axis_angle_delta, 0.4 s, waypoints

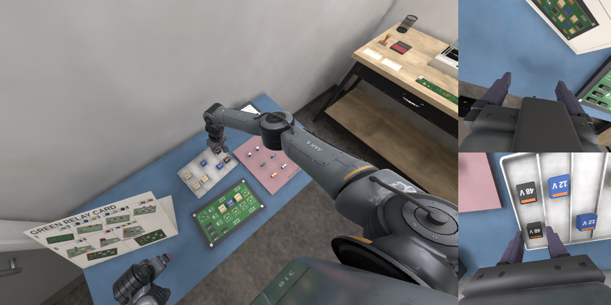R 583 -249 909, 0 0 -100, -10 99 0, 46. L 276 250 960, 0 0 -100, 17 -99 0, 94. Base. Camera 209 -38 1739, 34 -27 -90, -61 -79 0

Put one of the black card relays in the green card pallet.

right position: 0.0 0.1 -2.1
left position: 0.0 0.0 0.0
base: 0.0 0.0 0.0
